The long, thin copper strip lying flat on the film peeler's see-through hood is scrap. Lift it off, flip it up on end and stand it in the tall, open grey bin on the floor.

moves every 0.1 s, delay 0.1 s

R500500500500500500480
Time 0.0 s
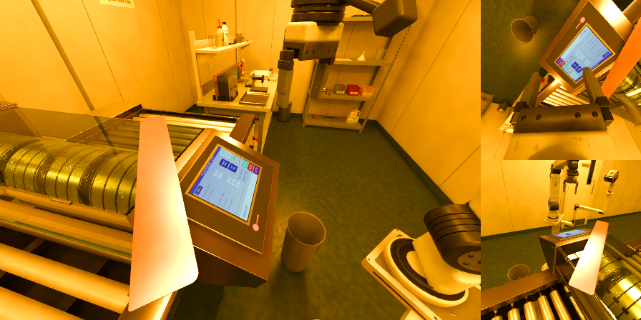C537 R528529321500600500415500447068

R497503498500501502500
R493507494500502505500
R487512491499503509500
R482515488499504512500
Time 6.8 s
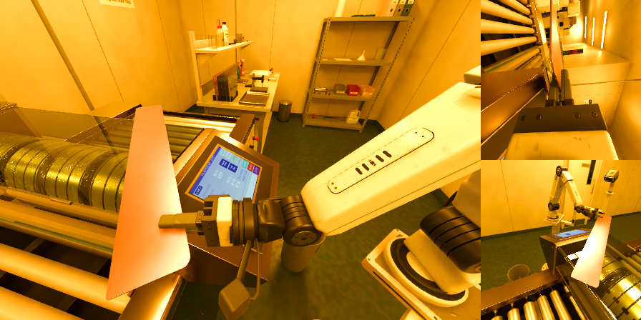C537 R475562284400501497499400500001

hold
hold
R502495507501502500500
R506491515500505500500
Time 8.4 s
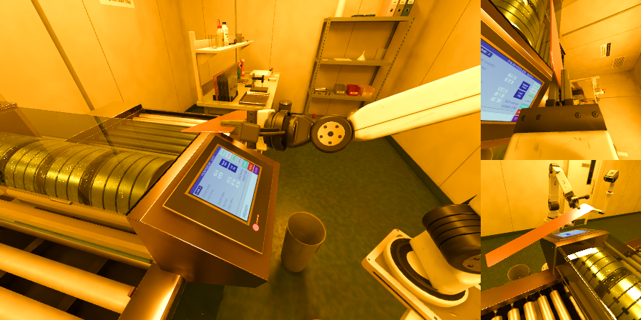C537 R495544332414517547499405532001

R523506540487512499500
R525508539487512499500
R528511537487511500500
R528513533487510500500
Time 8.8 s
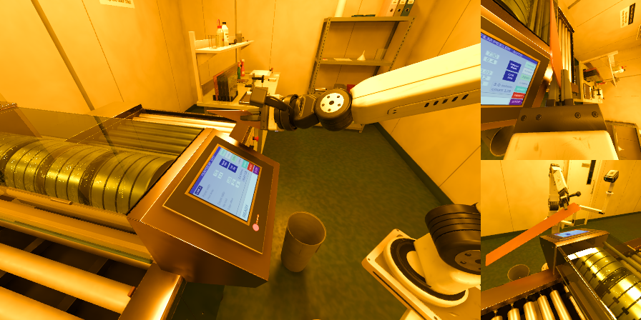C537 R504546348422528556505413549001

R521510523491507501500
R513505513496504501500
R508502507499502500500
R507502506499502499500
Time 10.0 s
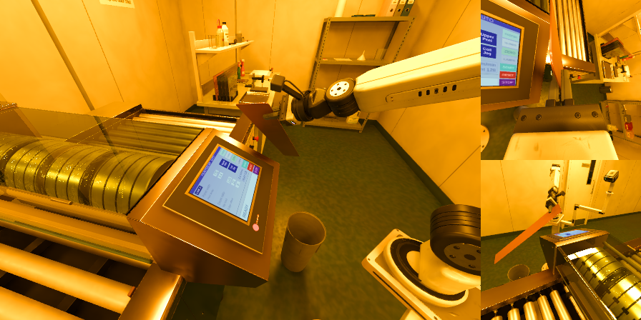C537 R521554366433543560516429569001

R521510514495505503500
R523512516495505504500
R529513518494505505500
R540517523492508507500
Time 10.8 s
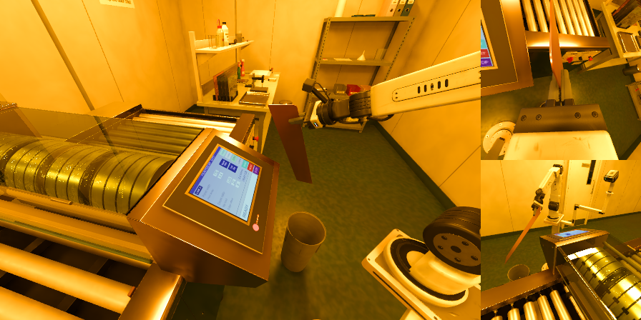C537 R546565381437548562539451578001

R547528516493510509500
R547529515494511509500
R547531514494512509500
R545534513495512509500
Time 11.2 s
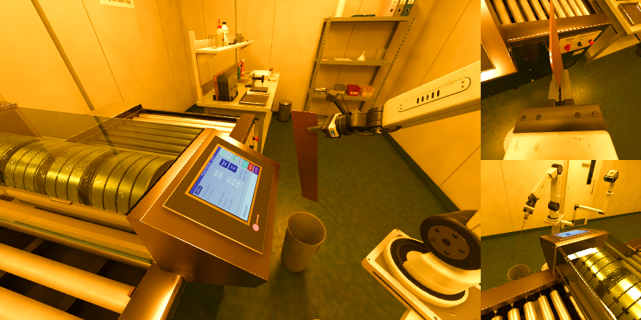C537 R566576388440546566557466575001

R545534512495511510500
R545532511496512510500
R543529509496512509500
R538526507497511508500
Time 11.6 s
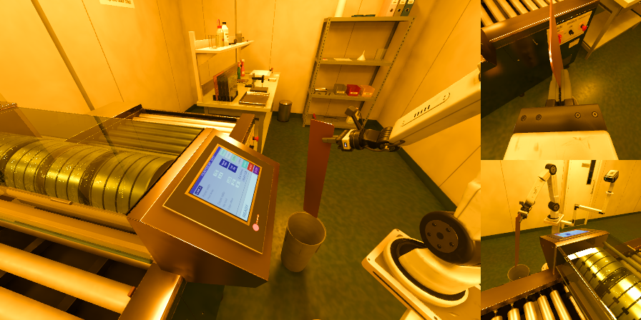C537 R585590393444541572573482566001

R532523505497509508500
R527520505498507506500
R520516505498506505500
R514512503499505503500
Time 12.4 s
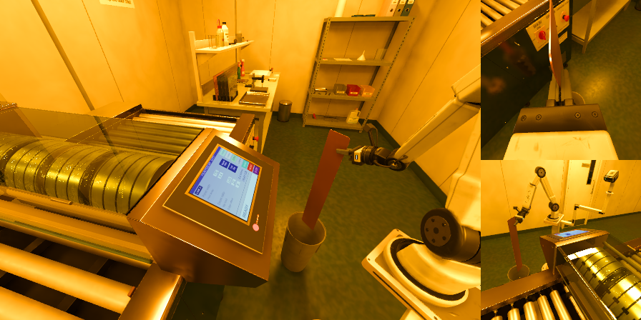C537 R603604397452537580585497553001

hold
R499501499
R498509499
R496519499
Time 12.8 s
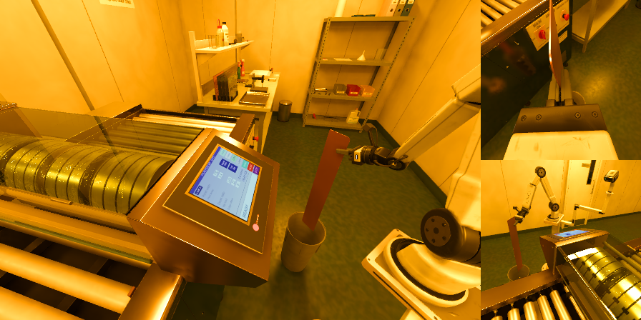C537 R603605397452538579585498553001

R494531498
R492540497501500499500
R491548496
R490551496500500499500
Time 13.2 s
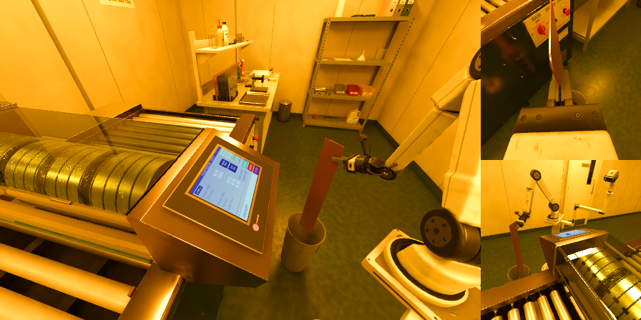C537 R601617396452537580585497552001

R490552495500500499500
R491552494500500498500
R492553493500500498500
R493554493
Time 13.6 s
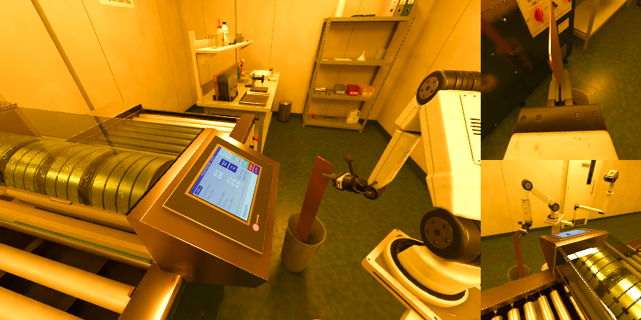C537 R597639394453536580585495552001

R494554495500500499500
R494554496
R495554496500500498500
R496554495500500498500
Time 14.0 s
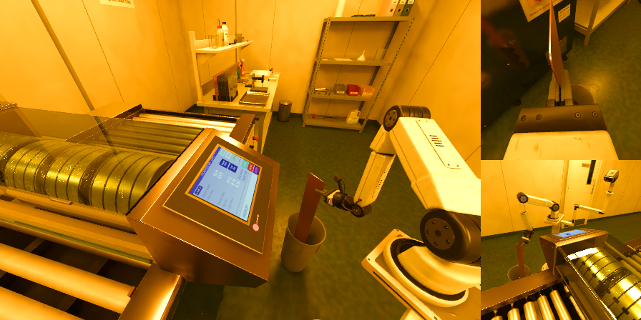C537 R594662392453536581585493552001

R495553494
R493552493500500499500
R493552495500500498500
R494554497500500498500
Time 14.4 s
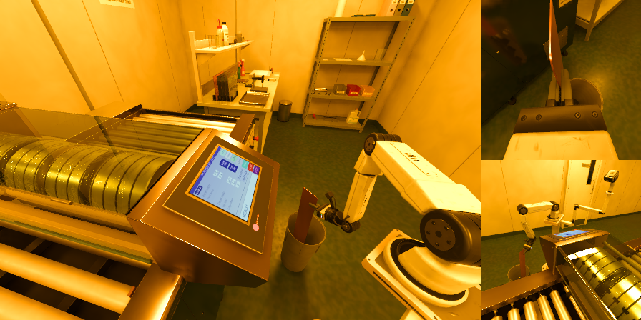C537 R592684390454535581585491552001

R494553497
R494552496500500499500
R494547495500500498500
R495541495500500498500
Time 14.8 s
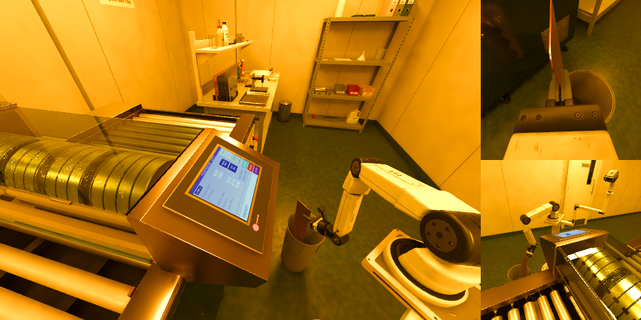C537 R589707389454535582585489552001

R497534497
R497528497500500499500
R498521498
R499515498
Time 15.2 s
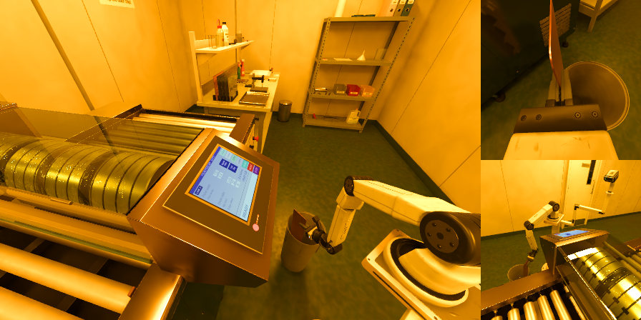C537 R587722387455535582584487552001

R500507499
R500502499
hold
hold
R500501500501500500500
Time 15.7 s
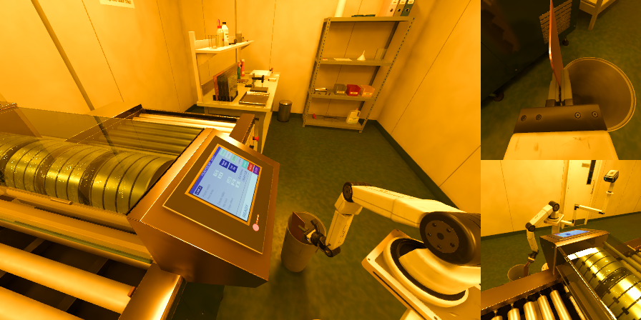C537 R587727387455536582584487552001

R500504500
R500505500
R500505500
R500505499
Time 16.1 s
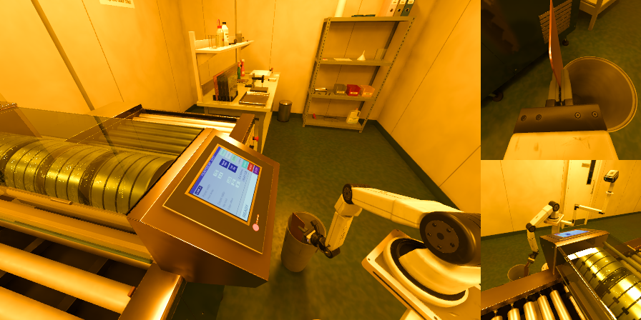C537 R587728387455535582584487552001

R500506499
R500500500
hold
hold
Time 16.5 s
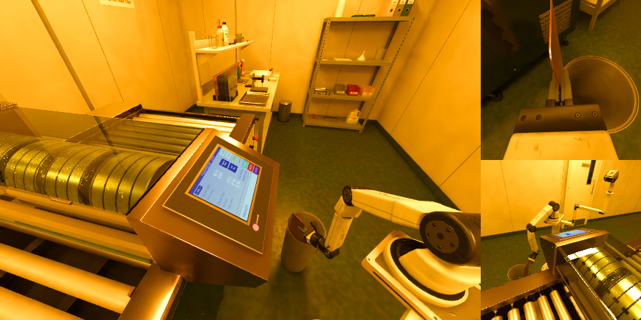C537 R587729387455535582584487552001

hold
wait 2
R501500500500500500540
R501500500500500500540
R500500500500500500540
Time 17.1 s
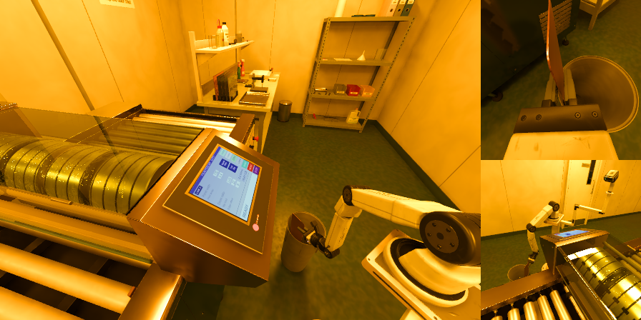C537 R587729387455535582584487552020

R500500500
hold
R502496495
R505490489
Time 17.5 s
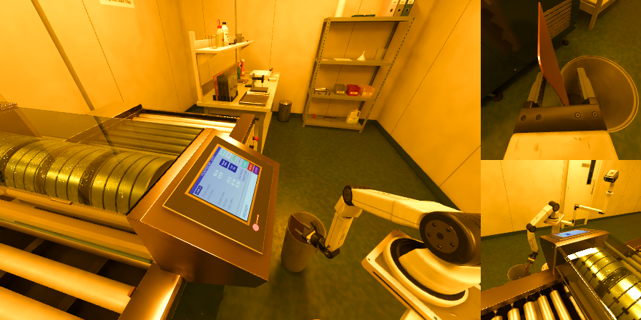C537 R587729386455535582584487552050

R509482482
R511474476
R513470472
R515470471
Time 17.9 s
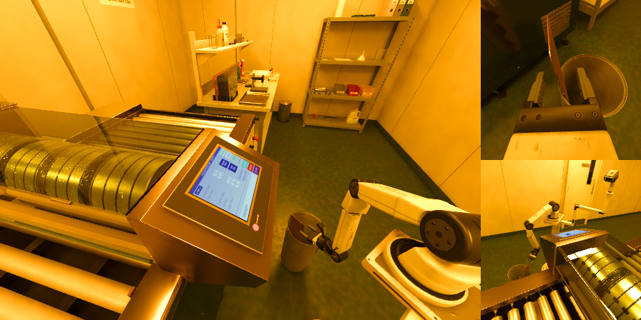C537 R591720378455535582584487552050

R514474473
R511477476
R508482482
R506487488
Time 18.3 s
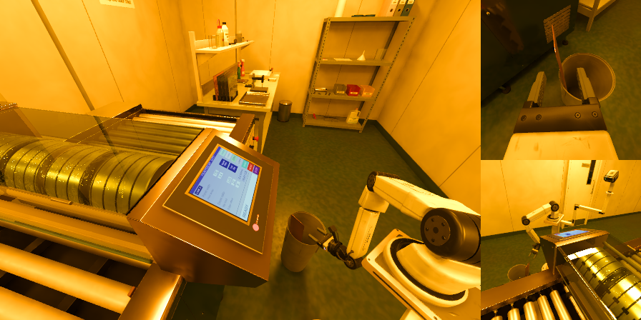C537 R596709367455535582584487552050

R504493494
hold
R500500500
hold
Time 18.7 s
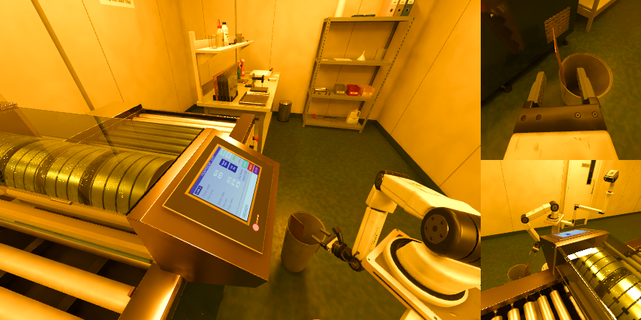C537 R598707365455535582584487552050

hold
hold
hold
hold
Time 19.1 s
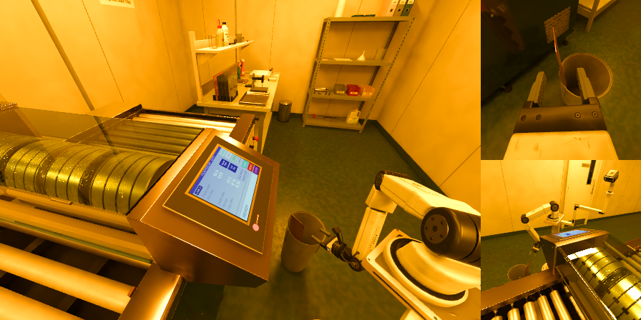C537 R598707365455535582584487552050

hold
hold
hold
hold
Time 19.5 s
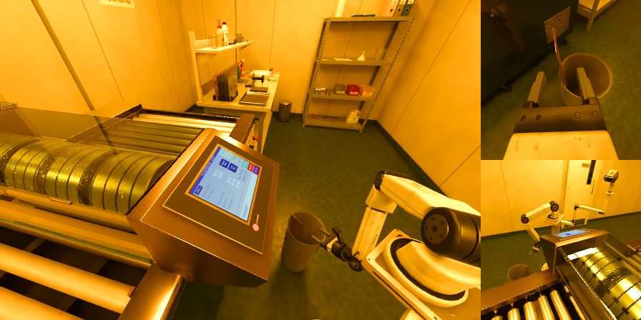C537 R598707365455535582584487552050

done
